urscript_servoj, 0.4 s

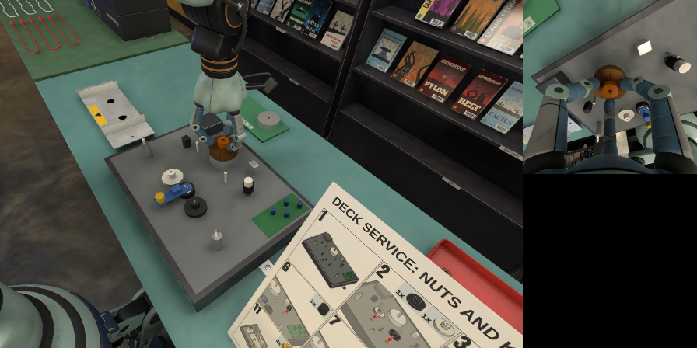R joints -9 6 111 -2 52 161, 399 67 911, 0 0 -100, -87 -49 0, 35, tips 0 -26 147, 22 13 147, -22 13 147. Torso joints 155. Base. Camera 138 -286 1295, 49 45 -75, 72 -69 6
servoj([-0.1649, 0.1066, 1.9387, -0.0380, 0.9040, 2.8181])
rq_move(192)
set_thumb([0.000, -0.026, 0.147])
set_index([0.022, 0.013, 0.147])
set_middle([-0.022, 0.013, 0.147])
set_torso([0.155])
set_base([0.000, 0.000, 0.0000])

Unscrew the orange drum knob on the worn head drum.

servoj([-0.1638, 0.1119, 1.9468, -0.0379, 0.8907, 2.8177])
set_thumb([0.000, -0.025, 0.147])
set_base([0.000, 0.000, 0.0001])
